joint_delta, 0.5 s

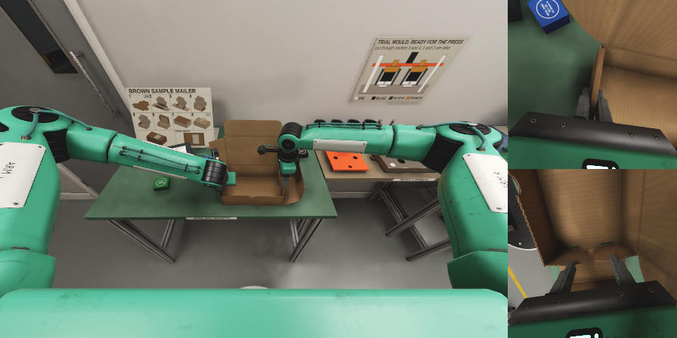R joints 87 33 -101 102 84 -78 -22, 563 -117 83, 2 0 -100, 100 4 2, 61. L joints 94 32 -121 116 46 -64 101, 568 122 45, 50 0 -87, 0 -100 0, 10. Torso joints 688. Base. Head 0 48. Camera 130 0 618, 67 0 -74, 0 -100 0

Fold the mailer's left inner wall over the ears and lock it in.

R494499496497499503499501 L487503495490483510502503 T499 B500500500
